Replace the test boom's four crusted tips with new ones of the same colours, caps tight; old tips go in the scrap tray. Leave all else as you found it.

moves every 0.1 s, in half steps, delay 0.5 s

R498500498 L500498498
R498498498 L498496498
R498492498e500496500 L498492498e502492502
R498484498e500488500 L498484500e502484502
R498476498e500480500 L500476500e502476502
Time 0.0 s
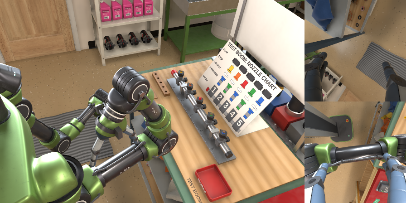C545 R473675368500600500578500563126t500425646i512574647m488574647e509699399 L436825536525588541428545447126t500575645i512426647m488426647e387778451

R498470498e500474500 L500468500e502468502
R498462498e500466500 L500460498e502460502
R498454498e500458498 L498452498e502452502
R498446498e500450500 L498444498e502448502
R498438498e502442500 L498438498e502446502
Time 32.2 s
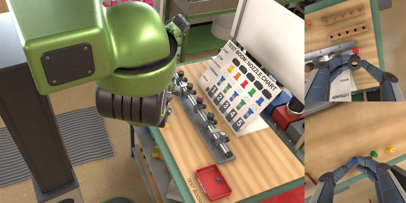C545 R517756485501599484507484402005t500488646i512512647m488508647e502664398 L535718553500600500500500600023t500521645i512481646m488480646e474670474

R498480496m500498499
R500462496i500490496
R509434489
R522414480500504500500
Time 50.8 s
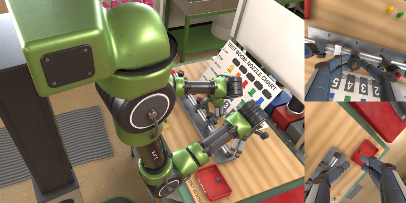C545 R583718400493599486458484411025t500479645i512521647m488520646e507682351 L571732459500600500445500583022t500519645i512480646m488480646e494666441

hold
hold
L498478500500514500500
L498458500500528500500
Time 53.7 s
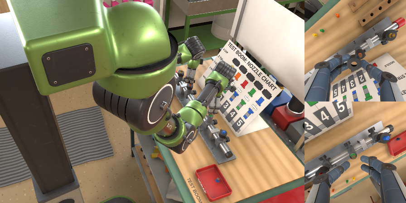C545 R570723459499599483495483402025t500479645i512521647m488520646e519671381 L552718506500600501534499594022t500519645i512480647m488480646e469678453

R500498496 L500498498
R501498494 L500498496
hold
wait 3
R498514498t500504500i500495500m500496500
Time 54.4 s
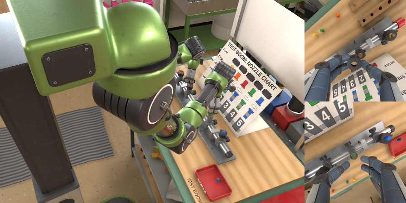C545 R570723459500599484496484401025t500479645i512521647m488520646e519671381 L552718506500600501534499594022t500519645i512480647m488480646e469678453

R498528498
R498534498t500504500i500495500m500496500
R498528498t500504500i500495500m500495500
R498518498t500504500i500495500
Rt500504500i500495500m500495500
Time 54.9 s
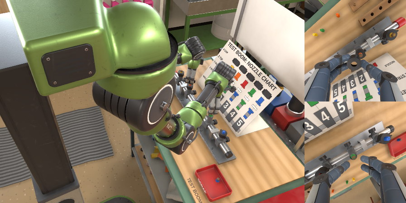C545 R570723459500599484496484401025t500479645i512521647m488520646e519671380 L552718506500600501534499594022t500519645i512480647m488480646e469678453

Rt500504500i500495500m500495500
R498500498t500504500i500495500m500495500
Rt500499500i500500499m500495500
Ri500500499m500495500
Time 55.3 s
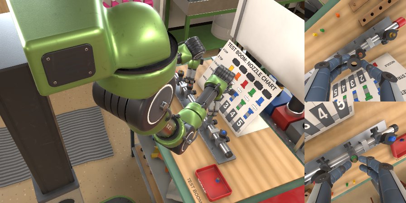C545 R570728459499599484496484401015t500483645i512515647m488516646e519671380 L552718506500600501534499594022t500519645i512480647m488480646e469678453

Rt500501500i500498499m500498500
Rt500505499i500495499m500499499
Rt500508497i500493498m500497498
R498496498t500509496i500491497m500496497 L498498502
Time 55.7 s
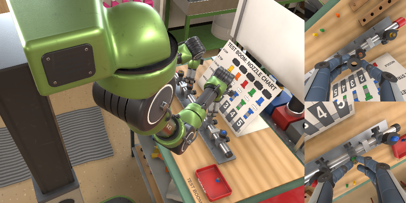C545 R570729459500599484495484401006t500487645i512511647m488510647e518671380 L552718506500600501534499594022t500519645i512480647m488480646e469678453

R498484496 L493498515500496500500
R499466494i500490496m500498499 L485498535500492500500
R499450484500498502500t500506498 L474498564500486500500
R499442468500494502500 L466498587500480500500
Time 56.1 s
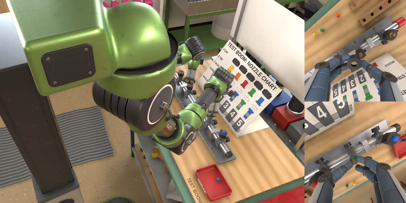C545 R570729459500599484496484401004t500487646i512511647m488506646e518671380 L552718506500600501534499594022t500519645i512480647m488480646e469678453

R498456436500488502500 L461498605500478500500
R498476405500482500500 L458498611500476500500
R496496381500478500500 L458498609500478500500
R497504371500476500500 L459496597502478500500
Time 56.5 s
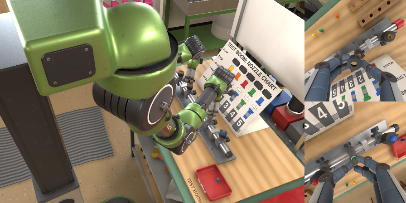C545 R570727459500599484496484401000t500490644i512511647m488503644e518671380 L551718508500600501532500595022t500519645i512480647m488480646e469678454

R498510367500474500500 L467496577502482500500
R498512367500474500500 L477496556502488500500
R497522369498474500500 L487496533
R497530373498474502500
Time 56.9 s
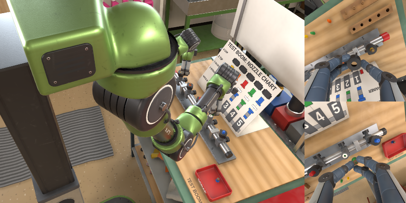C545 R570720450500599484501484401000t500490645i512511647m488502644e517674374 L545719525500600500521500598022t500519645i512480647m488480646e470676460

R499544377498472502500 L496498502502498498500t500476490
R498554383500472502500 L498498498
R498568389500472500500
R497576395498474500500 L498498498500500500500
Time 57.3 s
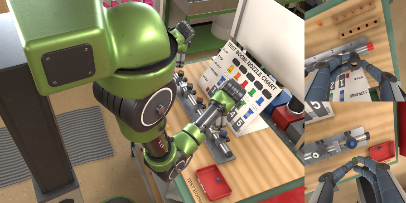C545 R570721428503599485516485402000t500490645i512511647m488502644e510680361 L540718539500600500510500600022t500519645i512480646m488480646e472673467

R496578405498476500500
R497572415498478500500
R498558432500482500500
R498542450500488500500
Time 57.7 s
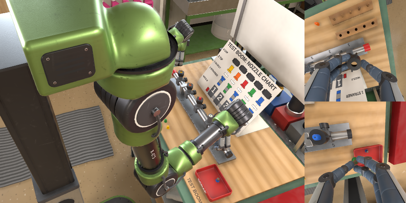C545 R570727408504599486531485406000t500490645i512511647m488502644e503683350 L539718541500600500508500600022t500519645i512480646m488480646e472673467

R499524470
R497510486498496498500
R498502496
hold
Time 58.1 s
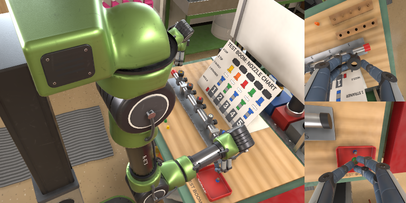C545 R570740391506599486545485412000t500490645i512511647m488502644e497684345 L539718541500600500508500600022t500519645i512480646m488480646e472673467

R498498500500500500500
hold
R498510498
R500528498t500505498i500489495
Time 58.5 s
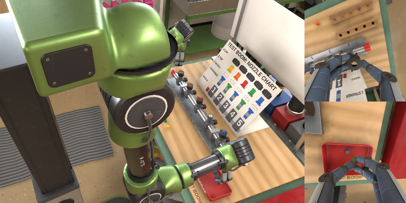C545 R570746385507599487549485414000t500490645i512511647m488502644e495684343 L539718541500600500508500600022t500519645i512480646m488480646e472673468

R500542500
R500542500
R498534500
R498524498
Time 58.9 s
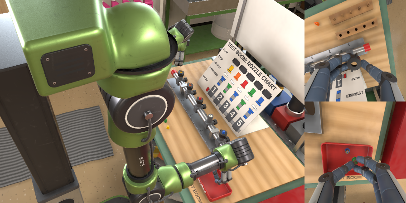C545 R570746385508599486550484415000t500490645i512511647m488502644e495684343 L539718541500600500508500600022t500519645i512480646m488480646e472673468

R498514498
hold
hold
hold
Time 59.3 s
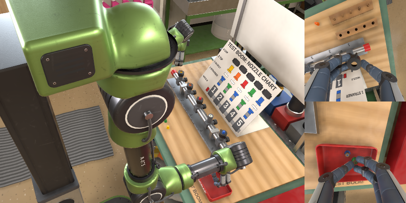C545 R570752385508599486550484415000t500489645i512510647m488502644e496684344 L539718541500600500508500600022t500519645i512480646m488480646e472673467

R498500500t500504499i500492497
R498502500t500501500i500497499
Rt500499500i500501500m500501500
Rt500498499i500502500m500502500
